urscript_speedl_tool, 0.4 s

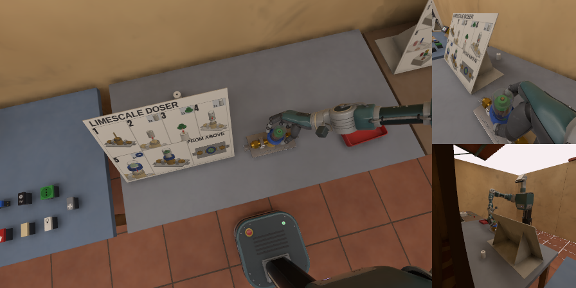R 207 752 243, -42 84 -36, -66 -1 75, 49, tips 14 14 124, 24 78 125, 6 78 125, -10 42 56, -22 42 51. Base. Camera 832, -1 96 27, 100 1 0

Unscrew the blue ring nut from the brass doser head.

speedl(in_tool([-0.002, -0.002, 0.001, 0.39, -0.01, -0.56]), a=5)
rq_move(163)
set_thumb([0.001, 0.003, -0.001])
set_index([0.000, 0.000, 0.000])
set_middle([0.000, 0.003, 0.000])
set_ring([0.001, 0.004, -0.002])
set_little([0.000, 0.000, 0.000])
set_base([0.000, 0.000, 0.000])
